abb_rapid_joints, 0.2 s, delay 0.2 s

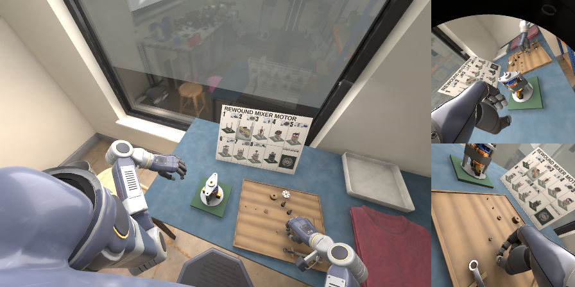R joints 7 -19 12 101 38 -64 -66, 334 -208 26, 0 0 -100, 80 60 0, 0, tips 15 36 124, 16 57 126, 7 43 71, -10 40 63, -21 39 57. L joints 48 8 -2 99 52 -114 -89, 350 286 154, 10 -18 -98, -46 87 -21, 19, tips 15 -30 125, 21 -64 125, 4 -65 126, -12 -65 122, -28 -67 109. Torso joints 708. Base. Camera 104 27 764, 60 22 -77, 34 -94 0
T_ROB_R: MoveAbsJ [6.6,-19.0,12.4,101.3,37.7,-63.7,-65.9], vmax, fine, tool0;
T_ROB_R: g_MoveTo 0.0;
T_ROB_R: Set_thumb [14.7,36.0,124.2];
T_ROB_R: Set_index [15.9,56.5,125.6];
T_ROB_R: Set_middle [6.6,43.2,71.3];
T_ROB_R: Set_ring [-9.6,40.3,63.1];
T_ROB_R: Set_little [-20.5,38.8,56.8];
T_ROB_L: MoveAbsJ [48.0,7.7,-2.0,99.1,52.1,-114.1,-88.9], vmax, fine, tool0;
T_ROB_L: g_MoveTo 19.4;
T_ROB_L: Set_thumb [15.0,-29.9,124.6];
T_ROB_L: Set_index [21.0,-64.0,125.3];
T_ROB_L: Set_middle [4.1,-64.5,125.5];
T_ROB_L: Set_ring [-12.4,-65.2,121.7];
T_ROB_L: Set_little [-27.6,-67.4,109.5];
Set_torso [708.1];
Set_base [0.0,0.0,0.0];

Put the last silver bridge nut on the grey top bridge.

T_ROB_R: MoveAbsJ [6.0,-19.1,12.2,105.4,36.8,-67.5,-64.1], vmax, fine, tool0;
T_ROB_R: Set_thumb [16.0,44.4,122.4];
T_ROB_R: Set_index [17.1,49.2,123.2];
T_ROB_R: Set_middle [6.6,43.3,66.4];
T_ROB_R: Set_ring [-9.6,40.4,58.3];
T_ROB_R: Set_little [-20.4,39.6,53.1];
T_ROB_L: Set_thumb [15.1,-29.5,124.7];
T_ROB_L: Set_index [21.0,-64.1,125.3];
T_ROB_L: Set_middle [4.1,-64.4,126.1];
T_ROB_L: Set_ring [-12.5,-65.7,121.7];
T_ROB_L: Set_little [-27.5,-67.3,109.4];
Set_base [0.2,0.0,0.0];
